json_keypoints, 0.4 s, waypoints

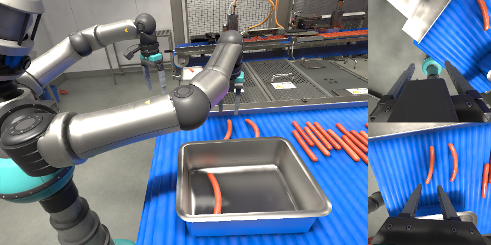R 531 -256 140, 10 7 -99, 53 -85 -1, 40. L 435 6 184, 0 0 -100, 0 -100 0, 80. Camera 5 -622 510, 56 63 -54, 71 -70 -8
{"right": {"points": [518.9, -265.4, 258.9, 515.4, -230.9, 140.1, 547.5, -282.0, 139.7]}, "left": {"points": [434.9, 6.3, 304.4, 435.0, -43.7, 184.4, 435.0, 56.3, 184.4]}}

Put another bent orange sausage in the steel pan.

{"right": {"points": [553.1, -243.7, 208.8, 550.7, -209.3, 90.0, 582.8, -260.4, 89.8]}, "left": {"points": [434.8, 6.2, 304.2, 434.8, -43.8, 184.2, 434.8, 56.2, 184.2]}}
